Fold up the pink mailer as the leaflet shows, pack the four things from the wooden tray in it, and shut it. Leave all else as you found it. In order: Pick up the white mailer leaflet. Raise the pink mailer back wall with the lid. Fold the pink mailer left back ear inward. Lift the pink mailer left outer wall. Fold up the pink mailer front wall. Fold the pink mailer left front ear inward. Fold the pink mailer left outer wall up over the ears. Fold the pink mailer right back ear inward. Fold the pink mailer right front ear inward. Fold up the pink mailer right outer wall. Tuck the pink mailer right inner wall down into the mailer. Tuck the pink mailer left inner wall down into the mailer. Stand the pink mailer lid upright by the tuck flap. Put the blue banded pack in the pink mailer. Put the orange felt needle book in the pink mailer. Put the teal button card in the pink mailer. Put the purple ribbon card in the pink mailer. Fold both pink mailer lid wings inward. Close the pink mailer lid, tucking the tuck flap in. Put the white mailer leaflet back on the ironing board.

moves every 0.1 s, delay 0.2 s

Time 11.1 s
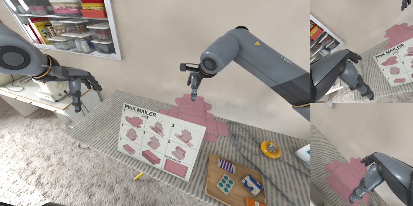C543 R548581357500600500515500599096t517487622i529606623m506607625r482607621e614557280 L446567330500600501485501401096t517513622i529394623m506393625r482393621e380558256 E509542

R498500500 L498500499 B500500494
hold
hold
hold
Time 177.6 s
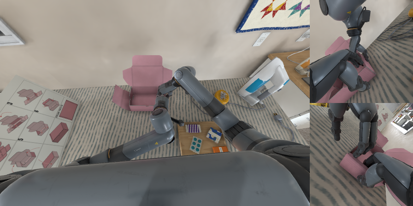C559 R520657350500600500400500492003t516539622i525559624m506559623r487557621e587611278 L516645327496597524490523403061t517492624i527414624m506415625r484415621e439623248 E495559

R496506497499501500500 L498522501
L498522502i500503501
R496506498
hold
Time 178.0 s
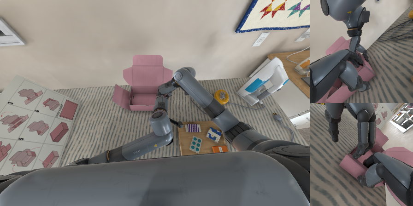C559 R520657350500600501400501495004t515538622i525558624m506558623r487557621e587611278 L516646328497596527490527404062t517492624i527412624m506415625r484415621e438623248 E495559

Li499505502
hold
Rt506526488i499486494 Li499506502
Rt506525490i499487495m500495498
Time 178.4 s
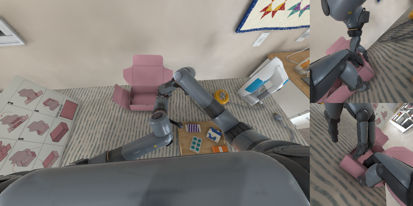C559 R520657350501600501400501495004t515538622i524558624m506558623r487557621e587611278 L516646328497596528490528404061t517492624i527413625m506415625r484415621e437623248 E495559

Rt506522491i499489496r500497499 Li499506501
Rt506520492i499490496m500496498 Li499507501
Rt505519493i500491497
Rt505518494 Li499507500
